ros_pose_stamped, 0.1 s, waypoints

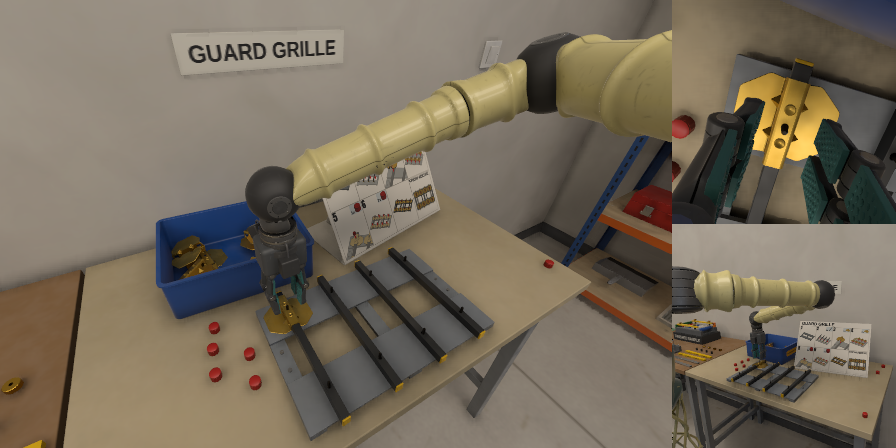R 619 -420 82, 0 0 -100, -62 -79 0, 41. Base. Camera 374 -73 555, 30 -75 -58, -92 -38 1
pose: {position: {x: 0.6187, y: -0.4201, z: 0.0821}, orientation: {x: -0.945, y: 0.326, z: -0.002, w: 0.001}}
gripper: {position: 0.0409}
base: {forward: 0.0000, left: 0.0000, turn_left: 0.000}

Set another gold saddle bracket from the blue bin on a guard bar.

pose: {position: {x: 0.6182, y: -0.4211, z: 0.1174}, orientation: {x: -0.945, y: 0.328, z: -0.001, w: 0.000}}
gripper: {position: 0.0459}
base: {forward: 0.0000, left: 0.0000, turn_left: -0.001}
